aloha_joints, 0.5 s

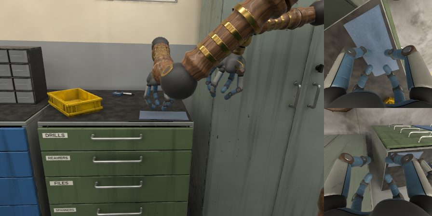R joints -11 79 -101 103 59 -78 74, 433 328 1106, 24 20 -95, 67 68 31, 64, tips 0 -42 178, 42 0 179, 0 42 179, -42 0 179. L joints 89 43 -78 100 45 -104 20, 545 576 1005, 2 -3 -100, -94 -34 -1, 55, tips 0 38 177, 36 0 177, 0 -37 177, -37 0 176. Torso joints 559. Camera -518 647 1344, 95 -7 -31, -6 -100 3
[1.547, 0.743, -1.367, 1.740, 0.786, -1.807, 0.344, 0.28, 0.000, 0.038, 0.177, 0.036, 0.000, 0.177, 0.000, -0.037, 0.177, -0.037, 0.000, 0.176, -0.197, 1.387, -1.767, 1.790, 1.031, -1.354, 1.293, 0.33, 0.000, -0.042, 0.178, 0.042, 0.000, 0.179, 0.000, 0.042, 0.179, -0.042, 0.000, 0.179, 0.559]

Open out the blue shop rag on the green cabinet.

[1.575, 0.808, -1.400, 1.699, 0.885, -1.755, -0.031, 0.33, 0.000, 0.042, 0.179, 0.042, 0.000, 0.179, 0.000, -0.043, 0.179, -0.042, 0.000, 0.178, -0.197, 1.387, -1.767, 1.791, 1.031, -1.354, 1.293, 0.33, 0.000, -0.043, 0.178, 0.042, 0.000, 0.179, 0.000, 0.042, 0.179, -0.042, 0.000, 0.179, 0.559]
